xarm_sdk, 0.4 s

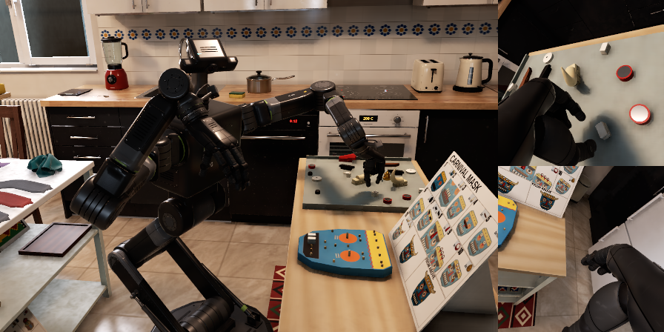R 380 -351 290, 0 0 -100, 100 0 0, 96, tips 15 -12 123, 21 106 124, 4 106 125, -13 107 122, -28 104 102. L 492 345 59, 1 0 -100, -38 -92 0, 16, tips 15 -25 125, 15 -68 126, 6 -43 74, -10 -41 66, -21 -39 60. Base. Camera 953 -1075 651, -54 77 -34, 83 56 -3
right.set_servo_cartesian([380.2, -350.7, 290.4, 179.8, -0.1, 89.9])
right.set_gripper_position(850)
right.move_thumb(14.9, -12.0, 123.1)
right.move_index(21.1, 105.6, 124.2)
right.move_middle(3.9, 106.2, 125.3)
right.move_ring(-12.5, 106.7, 121.6)
right.move_little(-28.2, 104.4, 102.2)
left.set_servo_cartesian([491.6, 344.8, 59.1, -179.9, -0.3, -22.5])
left.set_gripper_position(143)
left.move_thumb(14.6, -24.8, 124.5)
left.move_index(15.1, -68.5, 125.9)
left.move_middle(6.3, -43.4, 74.1)
left.move_ring(-9.6, -40.5, 66.4)
left.move_little(-21.0, -38.9, 59.7)
base.move(0.0, 0.0, 0.0)

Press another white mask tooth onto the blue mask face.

left.set_servo_cartesian([498.7, 342.2, 42.9, -179.8, 0.1, -21.5])
left.move_thumb(14.7, -24.5, 124.5)
left.move_index(15.0, -68.5, 125.9)
left.move_middle(6.2, -43.6, 74.0)
left.move_ring(-9.6, -40.6, 66.5)
left.move_little(-21.3, -39.3, 59.3)
